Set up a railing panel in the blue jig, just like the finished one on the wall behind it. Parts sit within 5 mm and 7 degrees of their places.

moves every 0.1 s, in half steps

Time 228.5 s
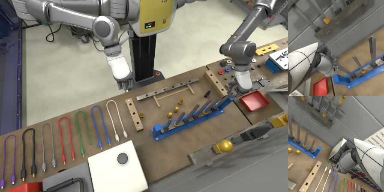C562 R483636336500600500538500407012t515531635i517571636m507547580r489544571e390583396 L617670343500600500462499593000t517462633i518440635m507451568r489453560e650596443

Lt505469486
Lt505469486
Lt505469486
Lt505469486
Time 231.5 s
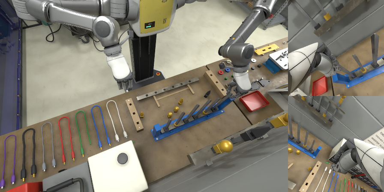C562 R483636336500600500538500407012t515531635i517571636m507547580r489544571e390583396 L617673344500600501458499591000t517462633i518440635m507451568r489453560e650598443

L501494504t505469486
L500488502t505469486
L500486502t505469486
Lt505469486
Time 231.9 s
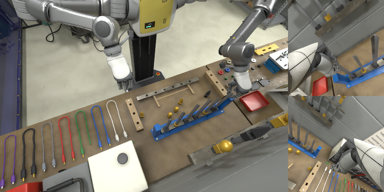C562 R483636336500600500538500407012t515531635i517571636m507547580r489544571e390583396 L617672344500600500458499591000t517462633i518440635m507451568r489453560e650597443

L501494504t505469486
Lt505469486
hold
hold
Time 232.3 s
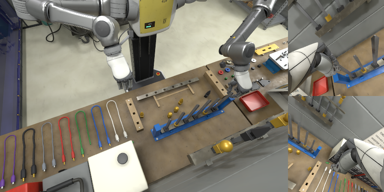C562 R483636336500600500538500407012t515531635i517571636m507547580r489544571e390583396 L618671344500600500458499591000t517462633i518440635m507451568r489453560e650597443

hold
L500498502
L500500500
hold
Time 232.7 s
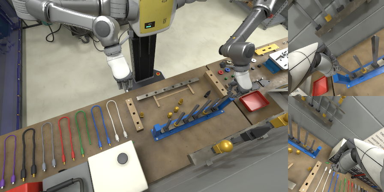C562 R483636336500600500538500407012t515531635i517571636m507547580r489544571e390583396 L618672343500600500458499591000t517462633i518440635m507451568r489453560e650598443

L502498500
L502498500
L500502502
L501506504
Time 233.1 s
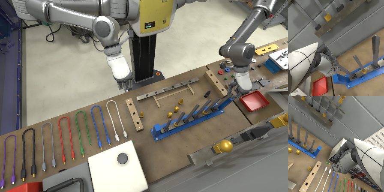C562 R483636336500600500538500407012t515531635i517571636m507547580r489544571e390583396 L618672343500600500458499591000t517462633i518440635m507451568r489453560e650598443

L501508504
L500508502
L498506502
L499506504
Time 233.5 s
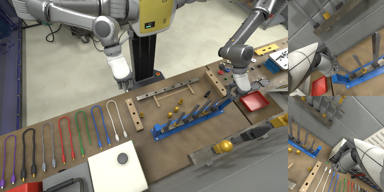C562 R483636336500600500538500407012t515531635i517571636m507547580r489544571e390583396 L618675343500600500458499591000t517462633i518440635m507451568r489453560e650600442

L499508506
L497508509
L497508507
L499508506
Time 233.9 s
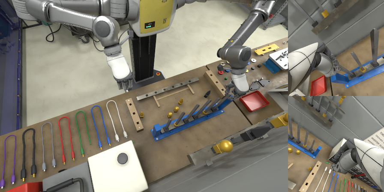C562 R483636336500600500538500407012t515531635i517571636m507547580r489544571e390583396 L617677344500600500458499591000t517462633i518440635m507451568r489453560e650601442

L499508506
L499506504
L500508502
L500508502
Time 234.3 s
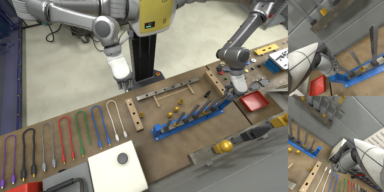C562 R483636336500600500538500407012t515531635i517571636m507547580r489544571e390583396 L617679344500600500458500591000t517462633i518440635m507451568r489453560e651603442

L501508504
L501508504
L500508502
L500508502
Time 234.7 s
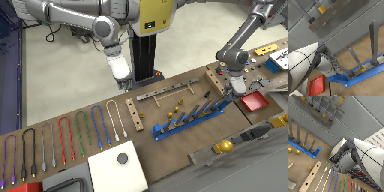C562 R483636336500600500538500407012t515531635i517571636m507547580r489544571e390583396 L617682344500600500458500591000t517462633i518440635m507451568r489453560e651604442

L499508504e497504494
L499508504e497504494
L500508502e497508492
L502508502e497508492
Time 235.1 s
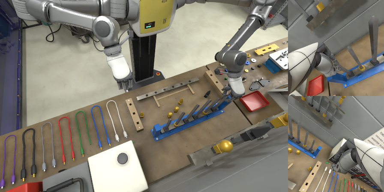C562 R483636336500600500538500407012t515531635i517571636m507547580r489544571e390583396 L617684344500600500458500591000t517462633i518440635m507451568r489453560e650605441

L501508504e497510492
L501506504e500506498
Le497506494
L501504504
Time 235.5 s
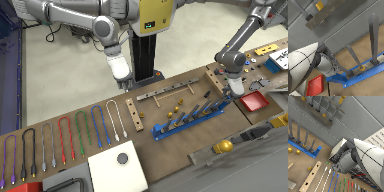C562 R483636337500600500538500407012t515531635i517571636m507547580r489544571e390583396 L617685344500600500458500591000t517462633i518440635m507451568r489453560e650606441

hold
L500498502
hold
hold
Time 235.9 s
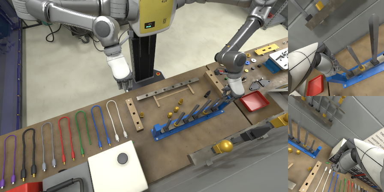C562 R483636336500600500538500407012t515531635i517571636m507547580r489544571e390583396 L617685344500600500458500591000t517462633i518440635m507451568r489453560e650606441

hold
hold
L500496502
hold
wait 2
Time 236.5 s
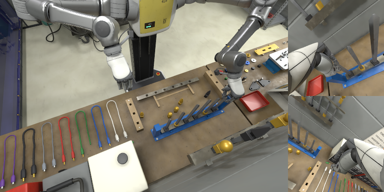C562 R483636336500600500538500407012t515531635i517571636m507547580r489544571e390583396 L617685344500600500458499591000t517462633i518440635m507451568r489453560e650606441

R501500504t500501500i499499500 Lt506471487i506528485
R502516500t499497500i499503500 L501498504t503485495i502514494
R503538495t499494500i500506500 Lt500501500i501500500
R507562491502500498500t499491500i500509500 Li501500500
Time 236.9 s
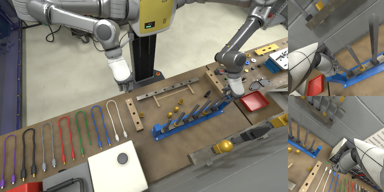C562 R484640336500600500538500407015t515528635i516573636m507547580r489544571e391584395 L617685344500600500458500591001t516462634i517439635m507451568r489453560e650606441

R508578488501502494500 L500496502i501500500
R510590490503504491500 L501482504t500500499i499500500
R511596496503502491500 L501466504t500501500i499499500
R513598504503502491500 L501448504t499504499i499494499m500500501r500501501
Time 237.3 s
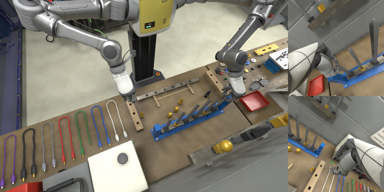C562 R486659333505600502536500407025t514522635i516580636m507547580r489544571e393590390 L617682344500600500458500591004t516465633i517438636m507451568r489453560e651604442

R514598512503502491500e513532469 L499438508t499502500i499495499m500502503r500502504
R516594524501502492500 L494444521t499504501i499494500m500501505r500502505
R516592536 L491458540498500502500t499506501i499493501m500501507r500501506
R514588548499502496500 L485478564498502502500t499509500i500491500m500500505r500501506e517482540
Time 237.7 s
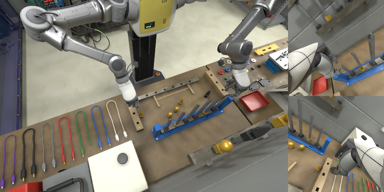C562 R490681337509600504535500406025t514522635i516580636m507547580r489544571e395598383 L616671348499600499458500591012t515469634i516430635m507453573r489455565e652598447

R516584556 L480496583498502502500t499509500i500490500m500500502r500501505e523488549
R515582560 L477520591499502504500m500500502r500501504
R513578563502500498500 L479542589499504506500m500500502
R513576565 L479558581499504506500m500500505
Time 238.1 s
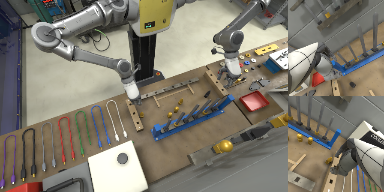C562 R493699350511599504534500406025t514522635i516580636m507547580r489544571e398611378 L611674366497600497460501592025t514478634i516421635m507453576r489456571e658599458

R512572567e518562477 L480570574499504506500
R509566565e523562480 L482576570501504506500
R508560559e522562484 L481578566499502506500
R507550552 L483580564499502504500
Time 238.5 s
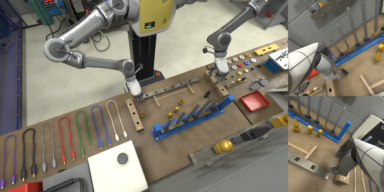C562 R495714363511599504534500406025t514522635i516580636m507547580r489544571e402625374 L607690381493600496462501592026t514478634i516420635m507453580r489456571e662610465

R505540542 L481578564499504504500e510556523
R503528532 L479578567e508558521
R502518522e505516495 L479574567499502504500e506560523
R502508512e506510497 L480568562
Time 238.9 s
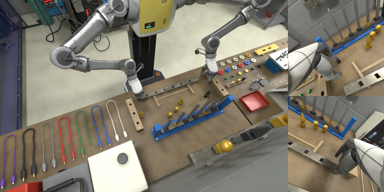C562 R496721370511599504535500406025t514522635i516580636m507547580r489544571e404633373 L603707395490599495464501593026t514478634i516420635m507453580r489456571e664623471

R501504506e502508500 L481562556
Re500504500 L482552550500500502500
L486540539
L489528530500502502500
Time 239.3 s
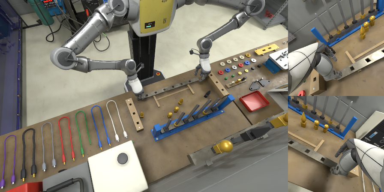C562 R497721371511599504535500406025t514522635i516580636m507547580r489544571e404634373 L599719406489599495464501593026t514478634i516420635m507453580r489456571e665633475

L492518522
L496510513
L499504504
hold
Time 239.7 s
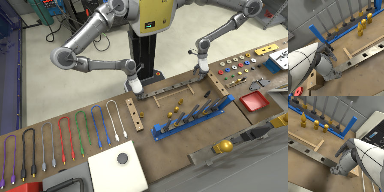C562 R497721371511599504535500406025t514522635i516580636m507547580r489544571e404634373 L598722408489599495465500594026t514478634i516420635m507453580r489456571e665636477

hold
hold
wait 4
R501510504 L498510502
R503522504 L496520501
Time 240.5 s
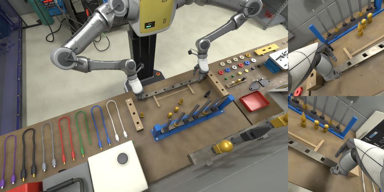C562 R497722371511599504535500406025t514522635i516580636m507547580r489544571e404635373 L598722408489599496465500594026t514478634i516420635m507453580r489456571e664637477

R503526504 L496526501
R503528504e510520496 L496528501
R503524504e511514494 L496526501
R500520502t501504500i500496500 L496520501t501498500i500501500
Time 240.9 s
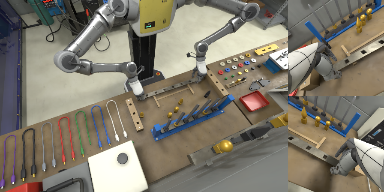C562 R497728371511599504535500406025t514522635i516580636m507547580r489544571e406639373 L598729408489599496465500594026t514478634i516420635m507453580r489456571e663641476

R500514502t501507500i500493500 L496514501t501495500i500505500
R500510502t502510500i500490500 L498510500t502491500i500508500
R500506502t501506500 L498506502t502490500i500511500
Rt501505500i500498499 Lt500498500i500503500
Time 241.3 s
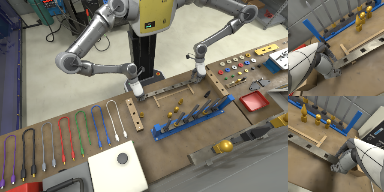C562 R498731371511599504535500406014t515530635i516574636m507547580r489544571e407641373 L597731408489599496465500594015t515471634i517427636m507453580r489456571e663644475

Rt500505498i501490497 Lt501489497i502512497m500500498r500500498
Rt501518494i503478493m500500497r500500497 Lt502477492i504523491m500500496r500500497
R498500502t503529489i506466488 Lt503469488i505531487r500500497
Rt503533487i506465486m500500496r500500497 Lt503470488m500500497r500500497
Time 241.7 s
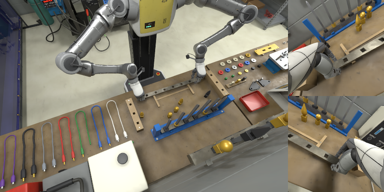C562 R498731371511599504535500406011t515531634i516571636m507547577r489544569e407641373 L597731408489599496465500594012t515469634i516429635m507453577r489456568e663644475

Rt503533487m500500497r500500497 Lt503469488i505531487m500500497r500500497
Rt503533487m500500497r500500497 L500500502t503469488m500500497r500500497
Rt503533487m500500497r500500497 Lt503469488m500500497r500500497
Rt503532487m500500497r500501497 Lt503469488m500500497r500499497
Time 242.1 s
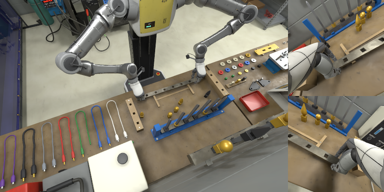C562 R497731371511599504534500406011t515532634i517571636m507547573r489544565e407641373 L597732408489599496465500594012t515469634i517429635m507453573r489456564e663644475

R500500502t503532487m500500497r500501497 Lt503469488m500500497r500499497
Rt503532487m500500497r500501497 Lt503469488m500500497r500499497
R500490502t503532487m500500497r500501497 L500490500t503469488m500500497r500499498e501490494
R502472500t503532487m500501497 L500472498t503469488m500499498e505476493
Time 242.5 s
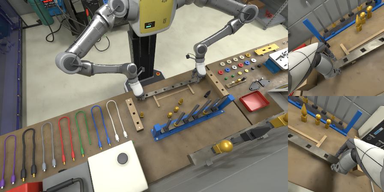C562 R497731371511599504534500406011t515532634i517571636m507547570r489545562e407641373 L597731408489599496465500594012t515469634i517429635m507453569r489455561e663643475

R508450486t503533487r500501498 L506450489t503469488m500499498r499498499e507460495
R516434473t503533486 L514432473t503469488e509444492
R523424457t503533486 L521422460t503469488e506436489
R529412444t503533486 L528414449t503469488e504428487
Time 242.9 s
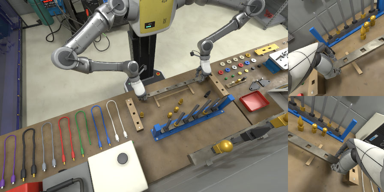C562 R501717364511599504534500406012t515532634i517571636m507548568r489546560e407632371 L601717401489599496465500594013t515469634i517429635m507452568r488453560e664633474

R532408440t503532487 L531410442t503469488e502426486
R532410438t503532487 L532410440498498500500t503469488
R532412438500498498500t503532487 L532410440t503469488
R532412438t504532487e519430493 L531410442t503469488e493426485
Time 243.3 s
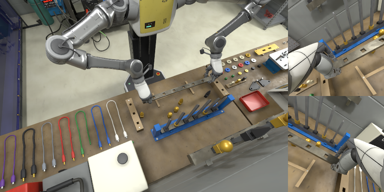C562 R509698349512599505535500406012t515532634i517571636m507548568r489546560e410616368 L608698387488599495464500593013t515469634i517429635m507452568r488453560e665617472

R530410438498498500500t504532487 L531410442t503469488
R530410438t504532487 L531410442t503469488
R530410438t504532487 L531408442500498498500t503469488
R528408440t504532487 L529408444t503469488
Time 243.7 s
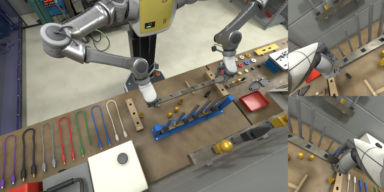C562 R515680335511599505535500406012t515532634i517571636m507548568r489546560e415603367 L615680373488599496463500593013t515469634i517429635m507452568r488453560e662603469

R527406443t504532487e526444500 L527406447t503469488e482444481
R525406443498498500500t504532487e528444499 L526406449t503469488e480446481
R523412443t504532487e530454497 L524412449498498498500t503469488e480454477
R522424441500498498500t504532487e534464494 L523424447t503469488e481466471
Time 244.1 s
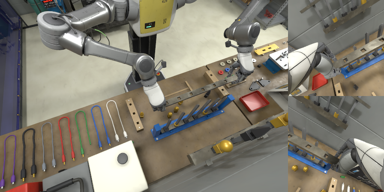C562 R521661322511599505536500407012t515532634i517571636m507548568r489546560e420591367 L620661361489599495462500593013t515469634i517429635m507452568r488453560e659592466

R522448441t504532487e537480490 L523448447t503469488e482480465
R523474443498498500500t504532487e540496483 L523474447t503469488e485494460
R518494452t504532487e537506481 L521494456t503469488e487506462
R512504465t504532487e530510485 L517502469t503469488e491510469
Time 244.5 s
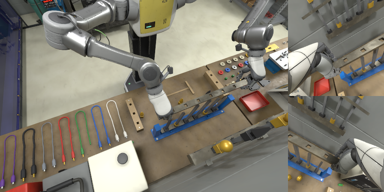C562 R526657310511599505537501407012t516532634i517571636m507548568r489546560e427589364 L625657350489599496462500593013t515469634i517429635m507452568r488453560e656589459

R505506483t504532487e520510488 L509504484t503469488e494510479
R499500496t504532487e511506494 Lt503469488e498506486
Rt504532487 Lt503469488
Rt504532487 L499496506t503469488
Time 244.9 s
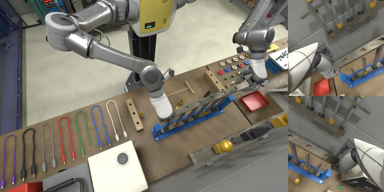C562 R527658308511599505537500407012t515532634i517571636m507548568r489546560e429589363 L625658348489599495462500593013t515469634i517429635m507452568r488453560e655590457

Rt504532487 Lt503469488
Rt504532487 Lt503469488
Rt504532487 Lt503469488
R497502505t504532487 L501502504500500500500t503469488
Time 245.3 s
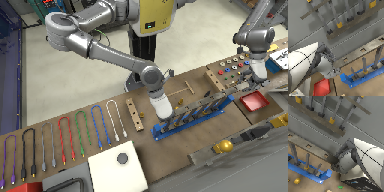C562 R527658308511599505537500407012t515532634i517571636m507548568r489546560e429589363 L626658348489599495462500593013t515469634i517429635m507452568r488453560e655590457

R497508505500500500500t505532487 L499508504t503469488
R496516503t505532487 L499516504500500500500t504469488
R496524503t505532487 L499524504t504469488
R496530503t505532487 L501530504500500500500t504469488
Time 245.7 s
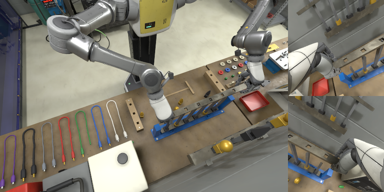C562 R527663308511599505537500407012t515532634i517571636m507548568r489546560e429592363 L626663348489599495462500592013t515469634i517429635m507452568r488453560e655592456

R496532503t505532487 L501532504t504469488
R496534503t505532487 L499534504t504469488
R496534503t505532487 L499534504t504469488
R497536505t505532487e509518492 L499534506t504469488
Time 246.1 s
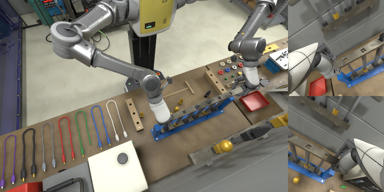C562 R527670308511599505537500407012t515532634i517571636m507548568r489546560e430597361 L625670348489599496462500592013t515469634i517429635m507452568r488453560e656597455

R497534505t505532487 L501534506t504469488e500520490
R497534505t505532487 L501534504t504469488e497520484
R496536503t505532486 L501534504t504469488e500526488
R496536503t505532486 L501536504t504469488e500528488
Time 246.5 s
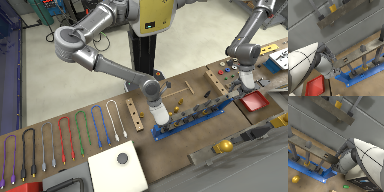C562 R527680308511599505537500407012t516532634i517571636m507548568r489546560e431601360 L626680348488599496462500592013t515469634i517429635m507452568r488453560e656602453

R495536505t505532487 L501534504t504469488e500528490
R497534505t505532487 L499534506t504469488e498526486
R496534503 L499532506t504469488
R496528503 L501528504t504469488
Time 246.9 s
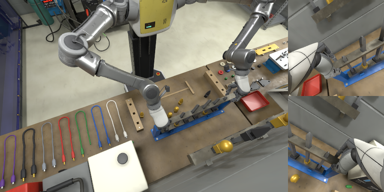C562 R527688308511599505537500407012t516532634i517571636m507548568r489546560e431606359 L626688348488599496462500592013t515469634i517429635m507452568r488453560e657607452

R497524505 L501522504t504469488
R496516503 L499518506t504469488
R494512503 L499512504t504469488
R497506505 L501506504t504469488
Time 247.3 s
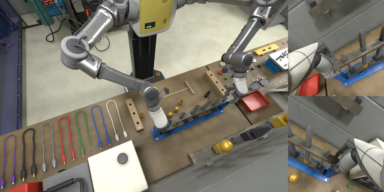C562 R527692308512599504537500407012t516532634i517571636m507548568r489546560e432610358 L626692348489599495462500592013t515469634i517429635m507452568r488453560e657610451

Lt504468487
R496502503 Lt504469488
Lt504469488
Lt504469488
R500496502500500500500 L500496502t504469488
Lt504469488
